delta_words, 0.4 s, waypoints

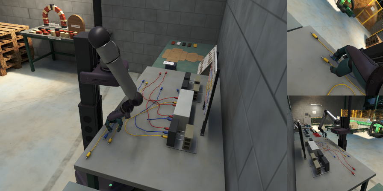R -126 773 919, 0 100 0, -100 0 9, 25, tips 15 27 124, 24 67 125, 6 67 125, -10 40 66, -22 39 60. Base. Camera 855, 3 51 86, 100 -5 0

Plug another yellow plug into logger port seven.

R left 23 down 38 near 1 cw 6 open 1t500500500i500499500m500500500r500500499l500500500 B500500500
